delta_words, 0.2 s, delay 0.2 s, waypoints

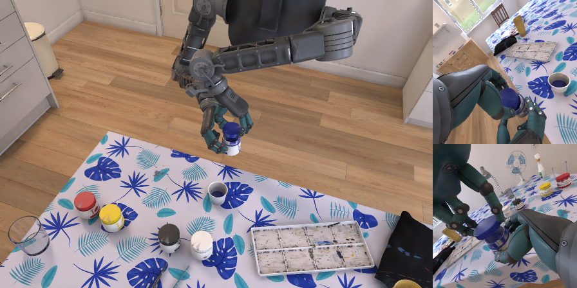R 61 814 736, 71 42 -56, -62 0 -79, 52, tips 15 12 124, 25 78 125, 6 80 125, -10 43 56. L 67 747 735, 1 100 0, -91 1 42, 49, tips 16 -12 124, 25 -76 125, 7 -77 125, -10 -43 56. Base. Camera 919, 2 74 67, 100 -2 0

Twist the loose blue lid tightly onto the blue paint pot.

R left 1 down 1 tipaway 0 close 15t504549483i497474493m499474492r500499500 L down 4 tipaway 0 close 15t505454485i497525493m499523492r500501501 B500501500
